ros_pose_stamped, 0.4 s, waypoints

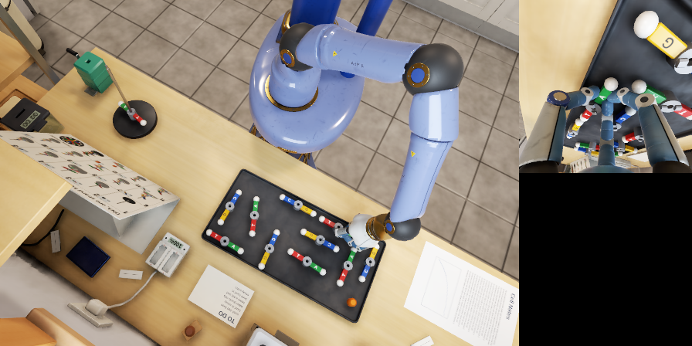R 402 271 22, -5 -22 -97, 97 -25 0, 9, tips 0 -18 145, 7 7 142, -6 7 142. Base. Camera 677 28 961, -38 -5 -92, -28 96 6
pose: {position: {x: 0.4016, y: 0.2707, z: 0.0221}, orientation: {x: 0.784, y: 0.610, z: -0.088, w: 0.070}}
gripper: {position: 0.0085}
thumb: {thumb_x: 0.0000, thumb_y: -0.0179, thumb_z: 0.1452}
index: {index_x: 0.0069, index_y: 0.0069, index_z: 0.1424}
middle: {middle_x: -0.0060, middle_y: 0.0070, middle_z: 0.1415}
base: {forward: 0.0000, left: 0.0000, turn_left: 0.000}

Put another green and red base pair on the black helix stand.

pose: {position: {x: 0.4011, y: 0.2686, z: 0.0465}, orientation: {x: 0.784, y: 0.610, z: -0.088, w: 0.070}}
gripper: {position: 0.0000}
thumb: {thumb_x: 0.0000, thumb_y: -0.0042, thumb_z: 0.1388}
index: {index_x: 0.0019, index_y: -0.0031, index_z: 0.1384}
middle: {middle_x: 0.0000, middle_y: -0.0003, middle_z: 0.1368}
base: {forward: 0.0001, left: 0.0001, turn_left: 0.000}
